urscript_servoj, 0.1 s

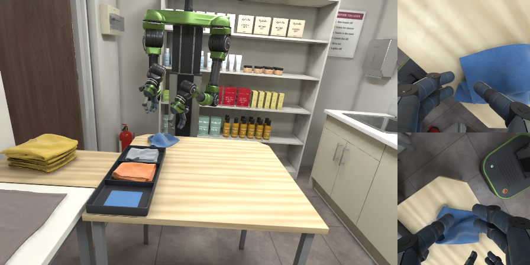R joints -15 -6 137 -26 -98 -149, 412 -186 162, 1 0 -100, -88 47 -1, 25, tips 0 -22 146, 12 20 147, -12 20 146. L joints -29 3 112 12 -77 162, 460 -21 86, 1 0 -100, 67 -74 1, 26, tips 0 22 146, 12 -21 147, -12 -21 146. Torso joints 646. Base. Camera 1773 58 534, -94 4 -34, 1 100 8
servoj([-0.2571, -0.1120, 2.3878, -0.4587, -1.7050, -2.5954]) # right
rq_move(204) # right
set_thumb([0.000, -0.022, 0.146]) # right
set_index([0.012, 0.020, 0.147]) # right
set_middle([-0.012, 0.020, 0.146]) # right
servoj([-0.5067, 0.0530, 1.9609, 0.2175, -1.3434, 2.8341]) # left
rq_move(202) # left
set_thumb([0.000, 0.022, 0.146]) # left
set_index([0.012, -0.021, 0.147]) # left
set_middle([-0.012, -0.021, 0.146]) # left
set_torso([0.646])
set_base([0.000, 0.000, 0.0000])

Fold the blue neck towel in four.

servoj([-0.2542, -0.1140, 2.3907, -0.4566, -1.7049, -2.5973]) # right
set_index([0.012, 0.021, 0.147]) # right
set_middle([-0.012, 0.020, 0.147]) # right
servoj([-0.5096, 0.0531, 1.9620, 0.2154, -1.3446, 2.8370]) # left
set_thumb([0.000, 0.023, 0.146]) # left
set_index([0.012, -0.022, 0.147]) # left
set_base([0.001, 0.000, 0.0000])
